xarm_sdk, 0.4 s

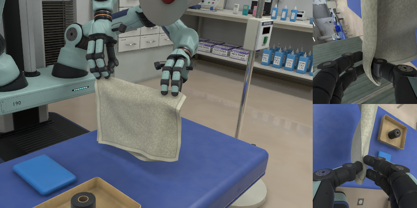R 601 -71 272, 40 -30 -87, 16 -91 39, 0, tips 0 -15 175, 15 6 178, -15 11 177. L 857 -36 269, 45 -81 -37, -7 38 -92, 2, tips 0 15 177, 15 -11 179, -15 -8 178. Camera 1395 -732 569, -60 71 -36, 74 66 7
right.set_servo_cartesian([601.4, -71.3, 272.4, 155.7, -18.3, 18.0])
right.set_gripper_position(3)
right.move_thumb(0.0, -14.8, 174.9)
right.move_index(15.2, 5.6, 178.4)
right.move_middle(-15.2, 10.8, 176.6)
left.set_servo_cartesian([857.0, -36.0, 268.8, -111.7, 6.5, -153.6])
left.set_gripper_position(11)
left.move_thumb(0.0, 15.3, 176.7)
left.move_index(15.2, -10.6, 179.1)
left.move_middle(-15.2, -7.7, 178.3)

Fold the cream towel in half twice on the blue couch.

right.set_servo_cartesian([602.2, -82.0, 273.5, 155.8, -18.2, 17.8])
right.set_gripper_position(0)
right.move_thumb(0.0, 8.6, 162.8)
right.move_index(15.2, -17.0, 166.5)
right.move_middle(-15.2, -5.6, 168.6)
left.set_servo_cartesian([857.2, -47.5, 269.3, -111.6, 6.6, -153.5])
left.set_gripper_position(0)
left.move_thumb(0.0, -13.8, 161.3)
left.move_index(15.2, 14.4, 167.0)
left.move_middle(-15.2, 13.9, 166.9)
